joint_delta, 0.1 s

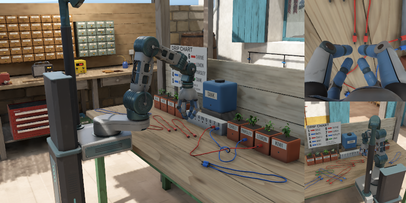R joints 40 -47 6 119 0 55 66, 505 -73 968, 1 0 -100, 50 -86 0, 23, tips 0 -21 157, 21 0 158, 0 20 157, -21 0 158. Torso joints 594. Base. Camera -435 -1427 1466, 45 86 -24, 88 -48 -3

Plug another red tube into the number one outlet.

R491500518504500480508501t500500500i500500500m500500500r500500500 B500500500
